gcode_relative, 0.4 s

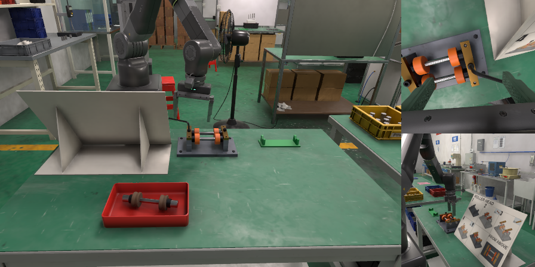R 486 238 131, 0 -8 -100, -26 -96 7, 110. Base. Camera 1335 141 504, -88 13 -46, 14 99 2

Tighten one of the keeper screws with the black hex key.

G91 G1 X2.5 Y0.5 Z-20.2 A3.3 B-0.1 C6.9 S110.0
